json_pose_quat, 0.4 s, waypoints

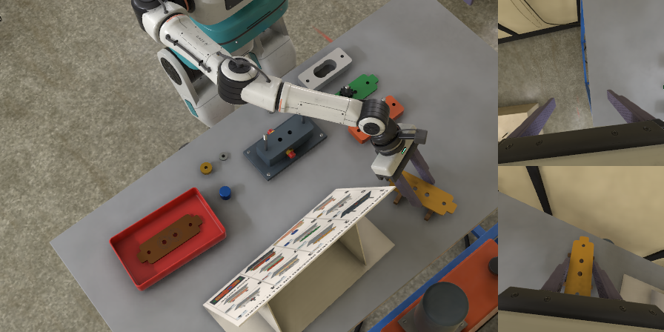R 756 -38 970, 55 17 -82, 29 -96 0, 56. L 494 453 1059, 0 0 -100, 0 -100 0, 128. Base. Camera 1082 -727 2562, -36 24 -90, 65 76 -6
{"right": {"position": [0.756, -0.038, 0.970], "rotation": [0.044, -0.944, -0.140, -0.296], "gripper": 0.056}, "left": {"position": [0.494, 0.453, 1.059], "rotation": [0.000, -1.000, -0.001, 0.000], "gripper": 0.128}, "base": [0.000, 0.000, 0.000]}

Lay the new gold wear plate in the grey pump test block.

{"right": {"position": [0.643, -0.060, 1.067], "rotation": [0.061, -0.934, -0.194, -0.294], "gripper": 0.046}, "left": {"position": [0.493, 0.453, 1.059]}}
